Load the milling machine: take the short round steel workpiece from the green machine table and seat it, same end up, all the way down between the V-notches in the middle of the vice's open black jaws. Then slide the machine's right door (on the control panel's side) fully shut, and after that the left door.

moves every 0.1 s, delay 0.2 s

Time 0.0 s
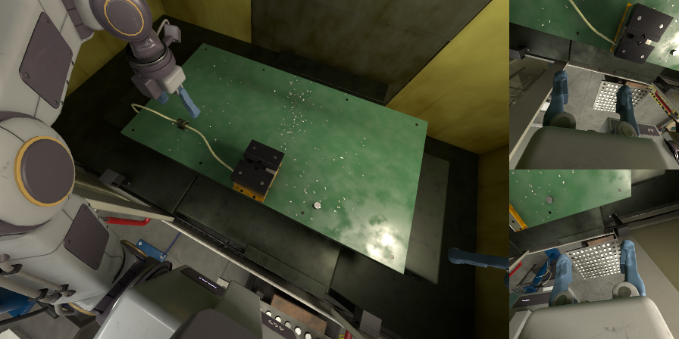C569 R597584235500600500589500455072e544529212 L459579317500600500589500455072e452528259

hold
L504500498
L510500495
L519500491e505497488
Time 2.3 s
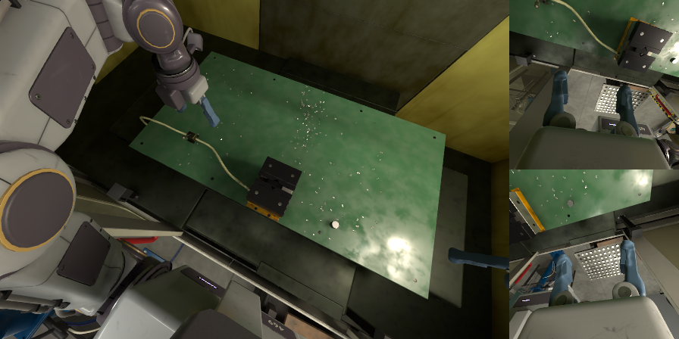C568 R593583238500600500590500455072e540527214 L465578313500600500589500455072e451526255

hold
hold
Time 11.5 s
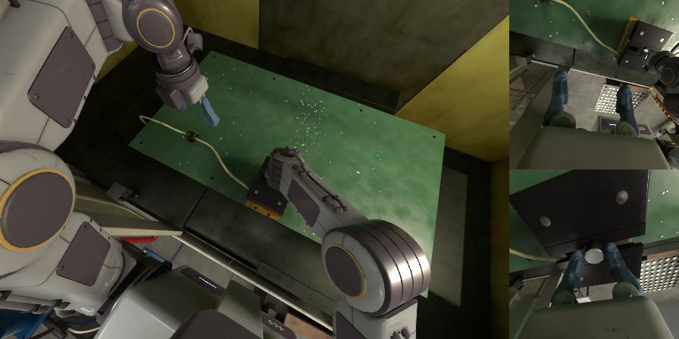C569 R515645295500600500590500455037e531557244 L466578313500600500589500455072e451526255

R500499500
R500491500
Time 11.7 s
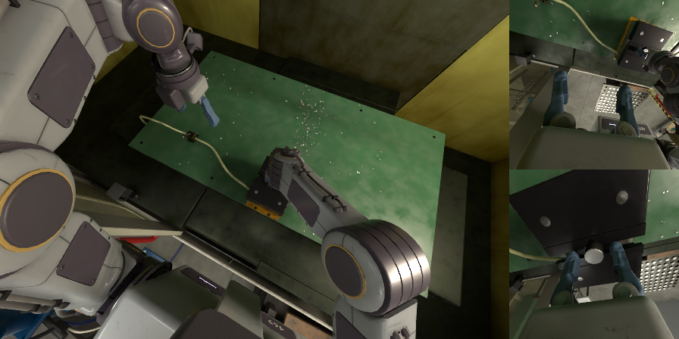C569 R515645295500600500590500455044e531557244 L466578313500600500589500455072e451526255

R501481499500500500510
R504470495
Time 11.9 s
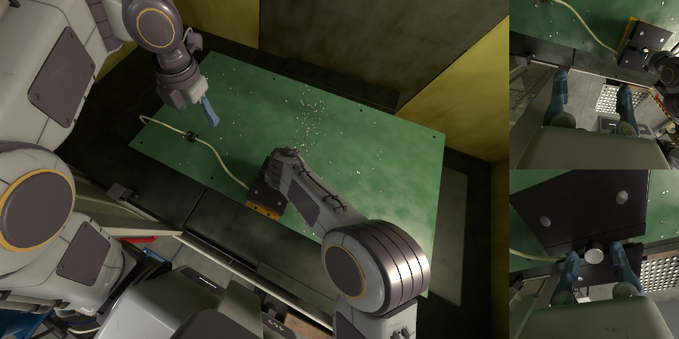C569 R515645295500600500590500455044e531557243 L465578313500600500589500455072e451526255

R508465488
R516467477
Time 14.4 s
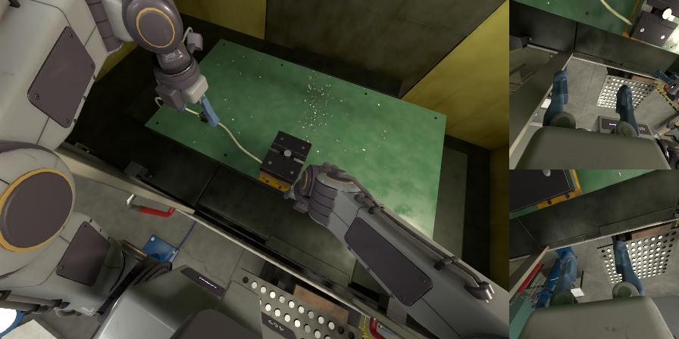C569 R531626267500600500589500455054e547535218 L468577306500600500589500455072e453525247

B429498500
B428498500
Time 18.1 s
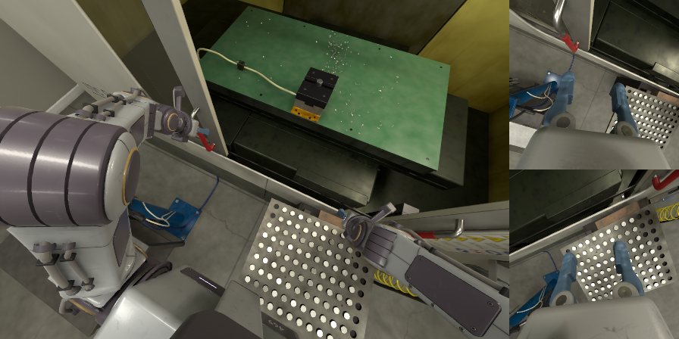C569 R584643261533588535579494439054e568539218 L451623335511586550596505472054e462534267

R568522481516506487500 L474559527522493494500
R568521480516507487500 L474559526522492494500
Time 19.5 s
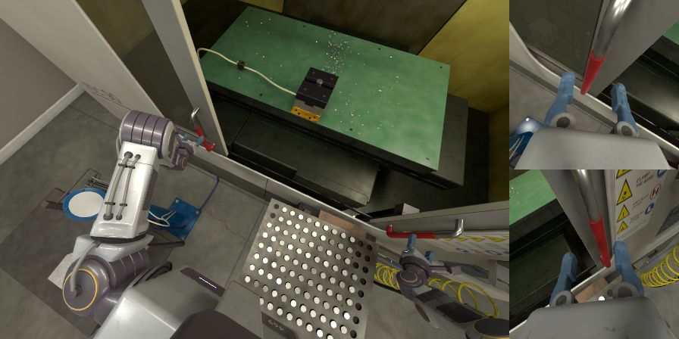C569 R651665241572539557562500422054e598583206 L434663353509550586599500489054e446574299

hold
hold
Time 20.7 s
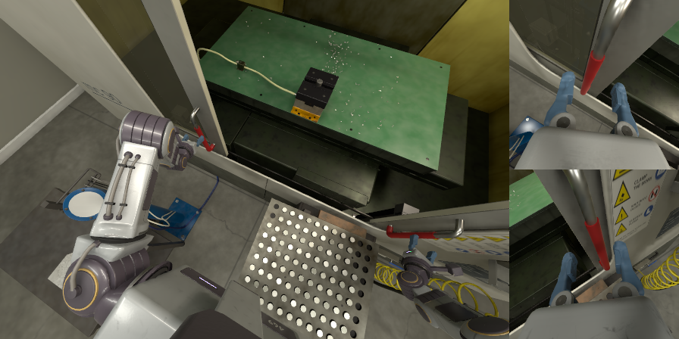C569 R654666243573538558562500422054e598586206 L434663353509550586599500489054e446574299

R528513520
R525511517
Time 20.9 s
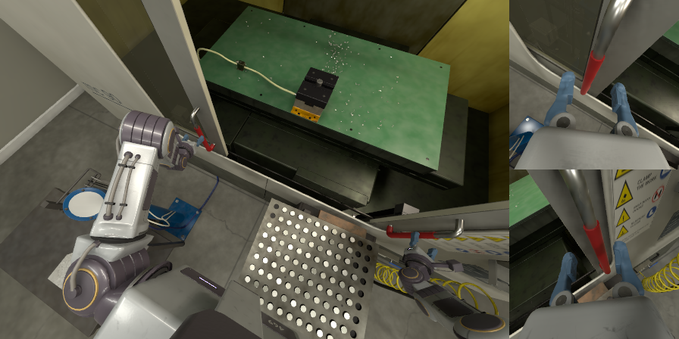C569 R657668246573538558562500422054e598590206 L434663353509550586599500490054e446574299

R516508511
hold
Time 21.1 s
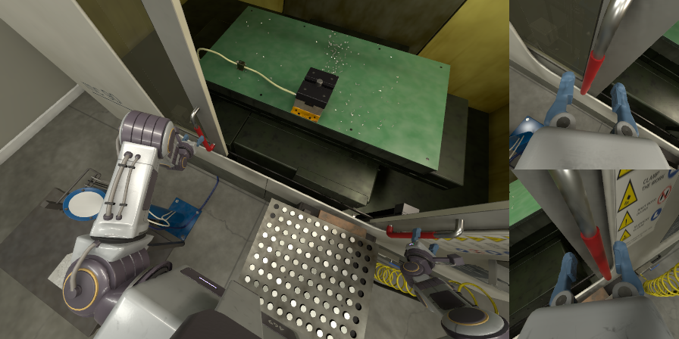C569 R662670249573538557562500421054e597595207 L434663353509550586599500490054e446574299

hold
R501500501500500500460
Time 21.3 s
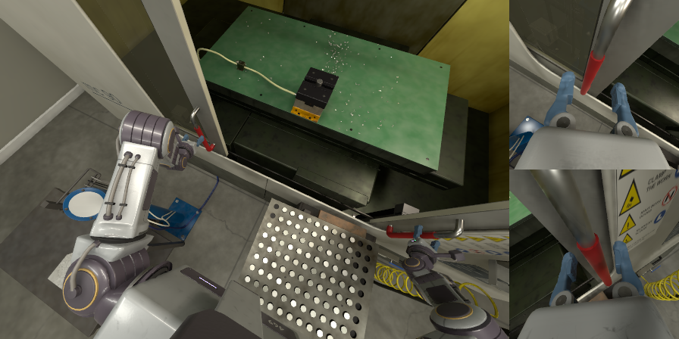C569 R665671251573538557562500421054e596597207 L434663353509550586599500490054e446574299

R501500500500500500460
R500500500500500500460
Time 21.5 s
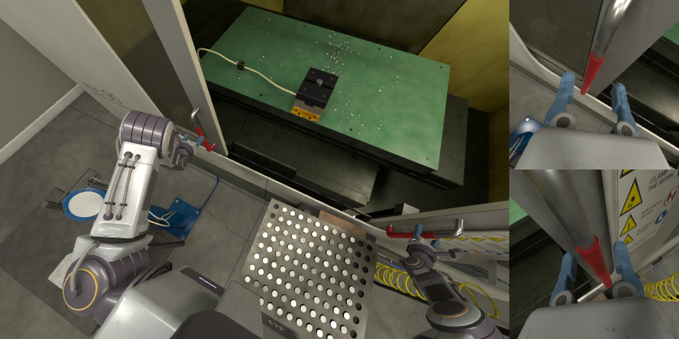C569 R665672251573538557561500421054e596597207 L434663353509550586599500490054e446574299

R500500500500500500460
R500500500500500500461
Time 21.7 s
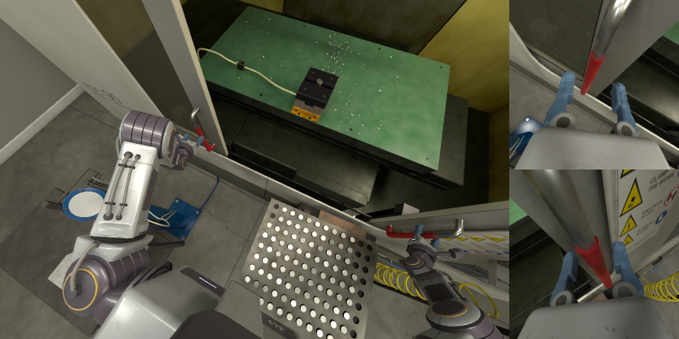C569 R665672251573538557562500421043e596597207 L434663353509550586599500489054e446574299

hold
hold
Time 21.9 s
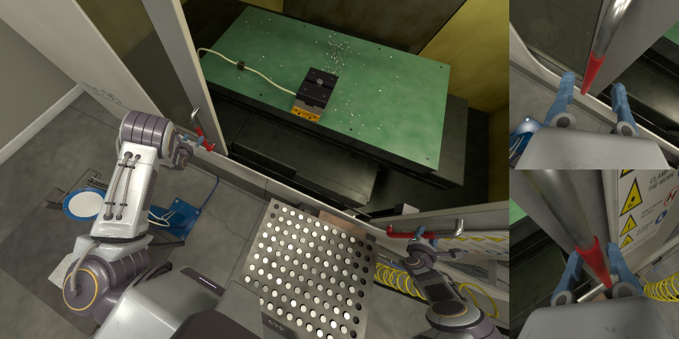C569 R665672251573538557561500421023e596597207 L434663353509550586599500489054e446574299

hold
hold
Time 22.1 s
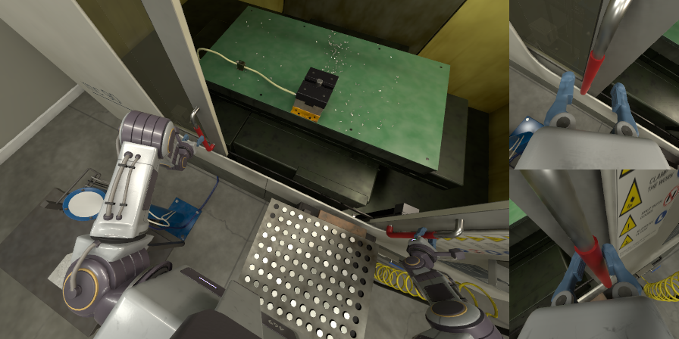C569 R665672251573538557561500421023e596597207 L434663353509550586599500489054e446574299

hold
hold
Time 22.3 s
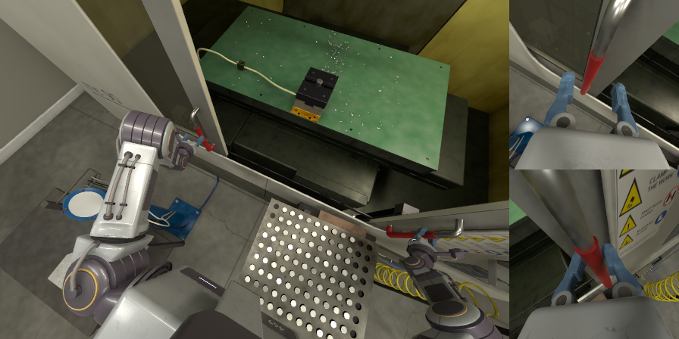C569 R665672251573538557561500421023e596597207 L434663353509550586599500489054e446574299

hold
R498500502
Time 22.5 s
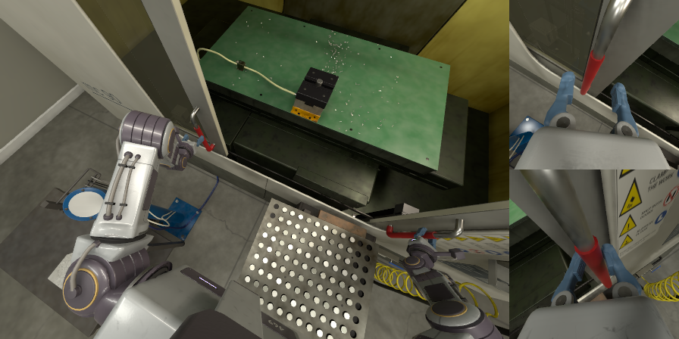C569 R665672251573538557561500421023e596597207 L434663353509550586599500489054e446574299

R496500503
R494500504500499500500
R491500506
R485500508500498500500
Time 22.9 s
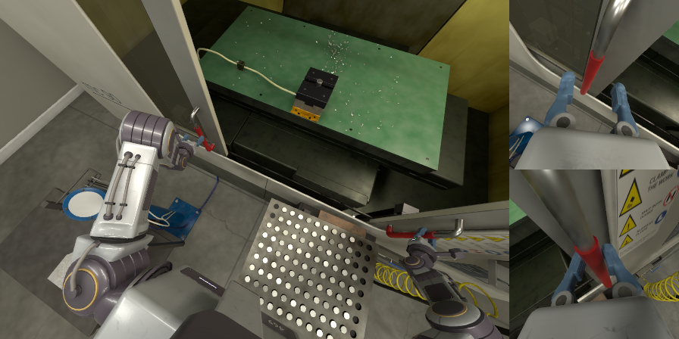C569 R665672251573538557561500421023e596597208 L434663353509550586599500489054e446574299

R478500512500497500500
R471499515501496500500
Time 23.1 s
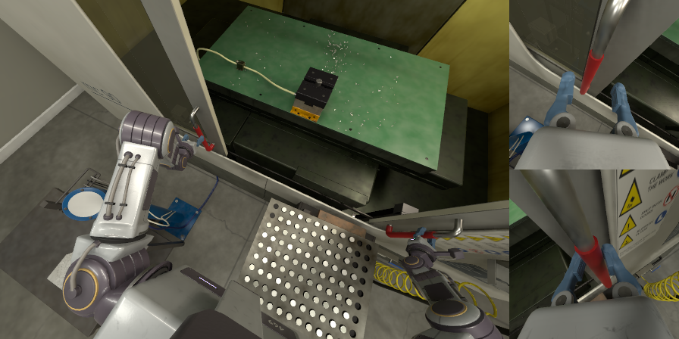C569 R665672251573538557561500421023e596597208 L434663353509550586599500489054e446574299

R466500518501495501500
R461500521501495501500 L498500500
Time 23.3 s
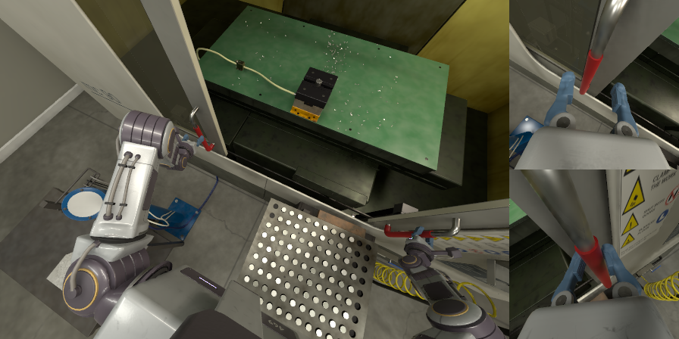C569 R662671253573538557562499422023e596595209 L434663353509550586599500490054e446574299

R456500523501494501500
R451500526501494501500
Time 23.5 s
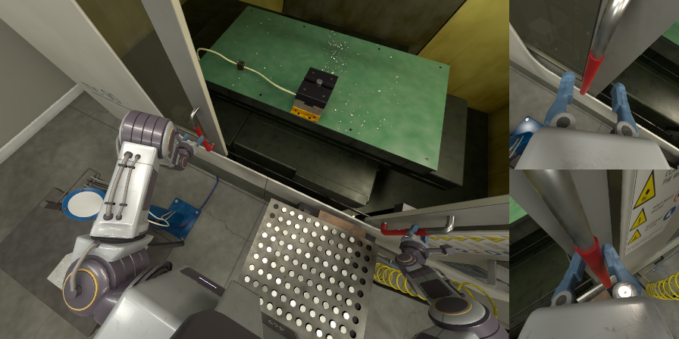C569 R657671255572538559564499423023e595593211 L434663353509550586599500490054e446574299

R448500527501493501500
R446500528501493501500e493491514
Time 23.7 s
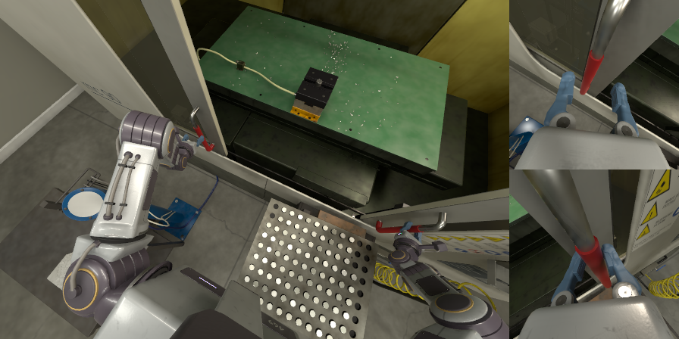C569 R651671258570538560565498424023e595591213 L434663353509550586599500489054e446574299

R445500528502493502500
R445500528501493502500
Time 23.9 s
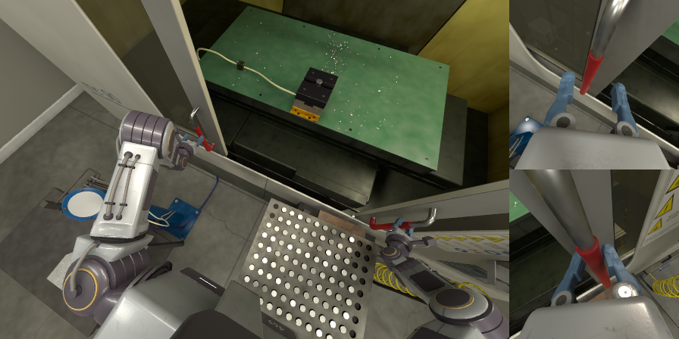C569 R643671262569538562568498426023e593590216 L434663353509550586599500490054e446574299

R445500528501493502500
R444500528501492501500
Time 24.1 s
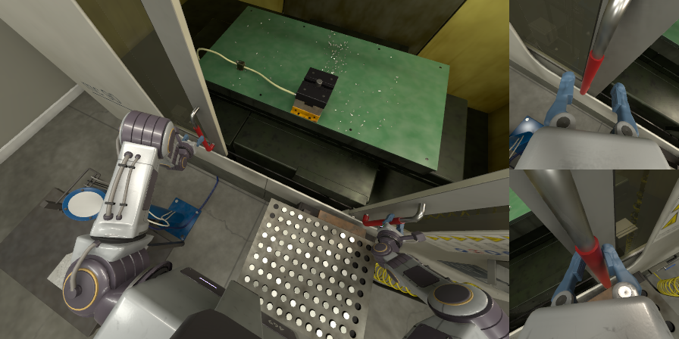C569 R636671266567538564570499429022e592589218 L434663353509550586599500490054e446575299

R443500528501492501500
R443500528501492502500
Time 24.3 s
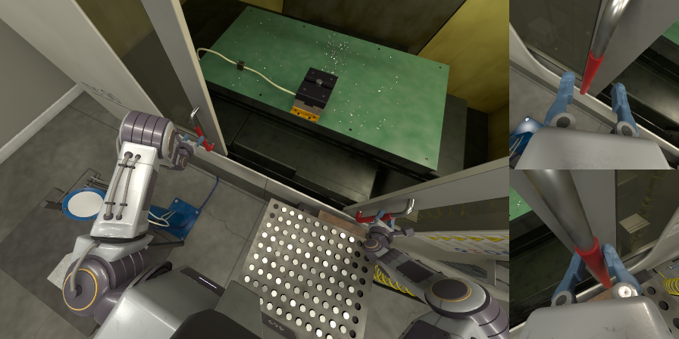C569 R628672270565538566572499431022e591589220 L434663353509550586599500490054e446575299

R442500528501493502500
R442500528501493502500
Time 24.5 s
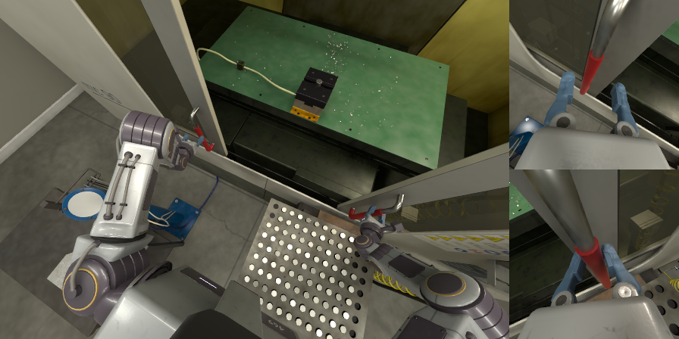C569 R620671274562537569575498433022e589588223 L434663353509550586599500490054e446575299

R442500528501493502500
R442499528501493502500
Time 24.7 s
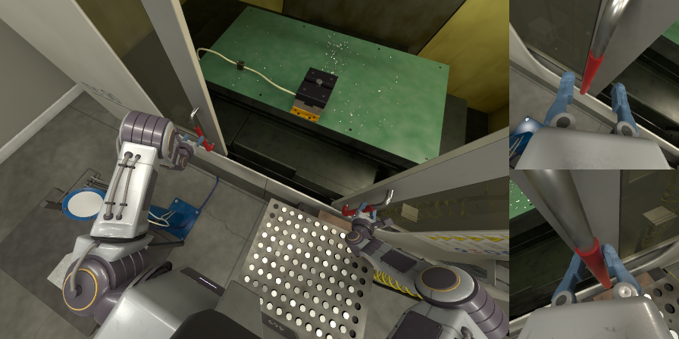C569 R612671279560537571577498436022e587589225 L434663353509550586599500490054e446575299

R442499528501493502500
R442499527501492502500
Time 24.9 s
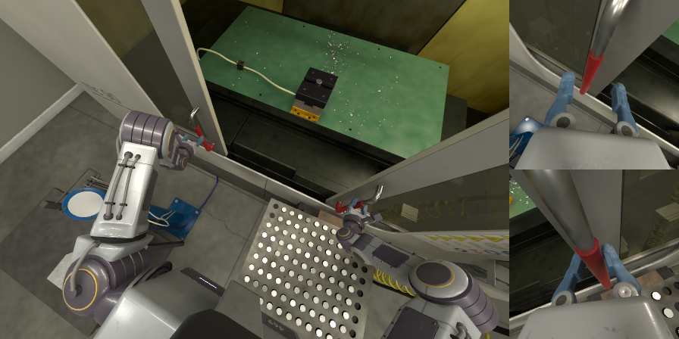C569 R604671283558537572579499438021e585590227 L434663353509550586599500490054e446575299

R441499527501492502500
R441499527501492502500
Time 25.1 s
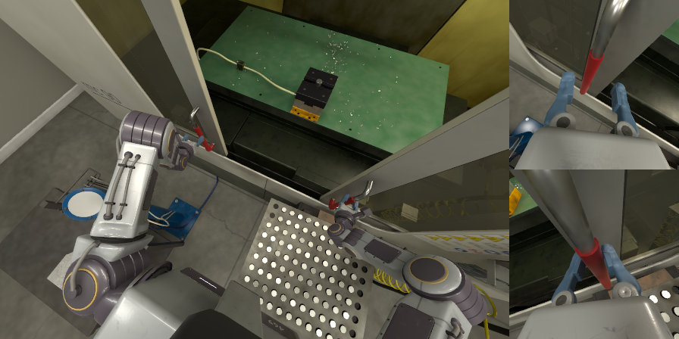C569 R596671287556537574580498440021e583591229 L434663353509550586599500490054e446575299

R441499527500493502500
R441499527500493502500
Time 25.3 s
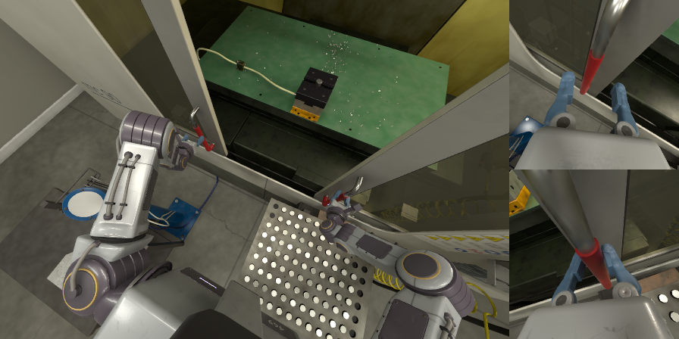C569 R588671291553537576583499444021e581593231 L434663353509550586599500490054e446575299

R441499527500493502500
R441499526501493502500
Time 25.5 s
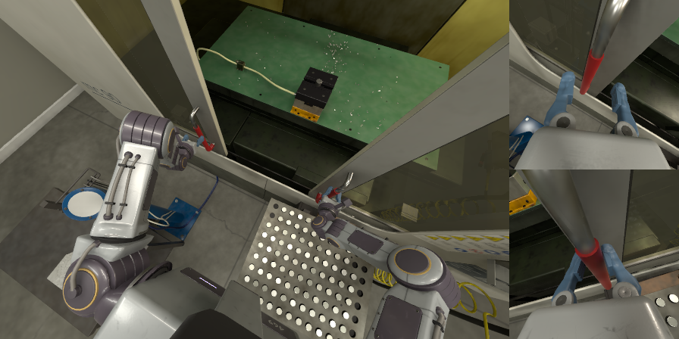C569 R580671295550537578584498446020e579595233 L434663353509550586599500490054e446575299

R441499526501493502500
R441499526501492502500
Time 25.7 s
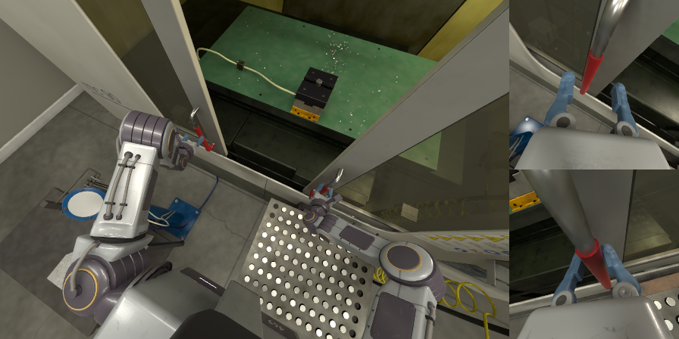C569 R572671299548537579586498449020e575598235 L434663353509550586599500490054e446575299

R441499526500492502500
R441499525500492502500e474514511
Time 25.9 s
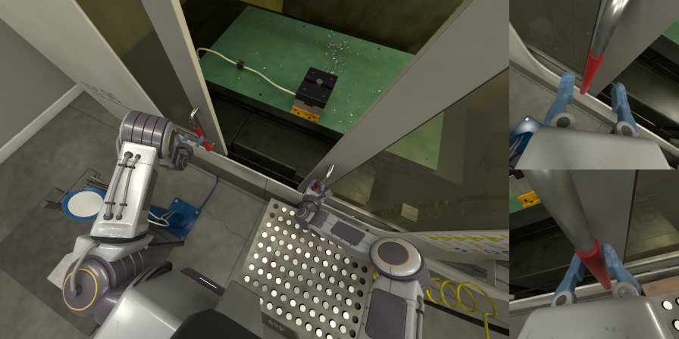C569 R564671304546537581587498451020e572600237 L434663353509550586599500490054e446575299

R442499524500493502500
R445499523500493503500
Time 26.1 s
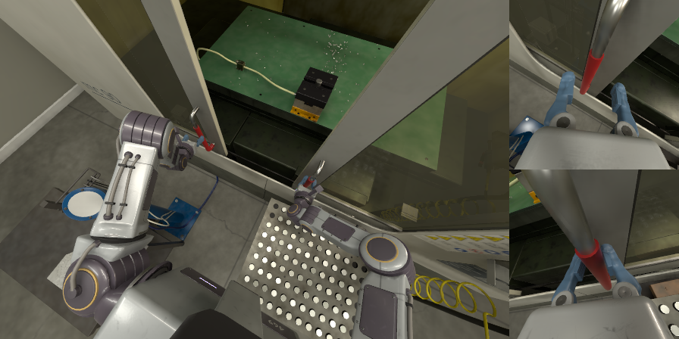C569 R556671308543537582589498454020e567602239 L434663353509550586599500490054e446575299

R448499521500493503500
R453499518500493503500
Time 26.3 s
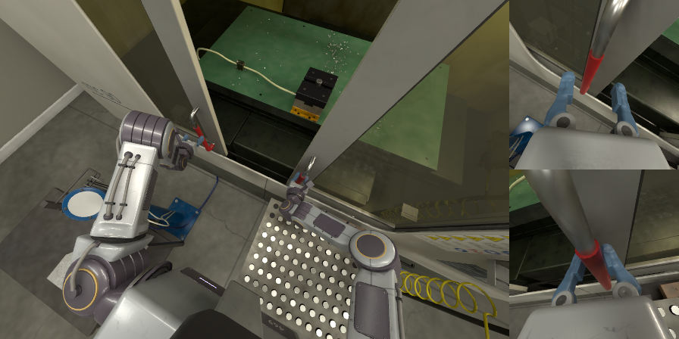C569 R549671312541537583590498457019e563605241 L434663353509550586599500490054e446575299

R459499515500494502500
R465499512500495502500
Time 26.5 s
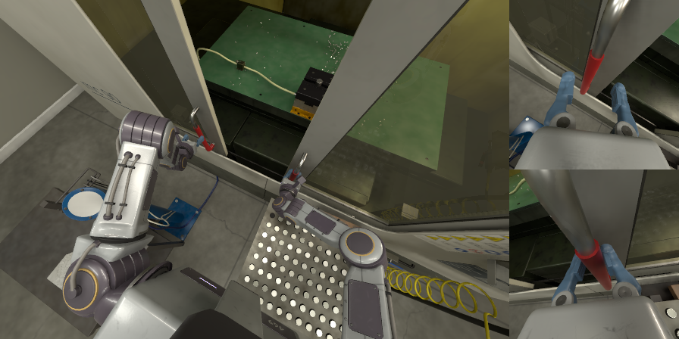C569 R542671315538537585591499459019e558606242 L434663353509550586599500490054e446574299

R470499509
R475499506
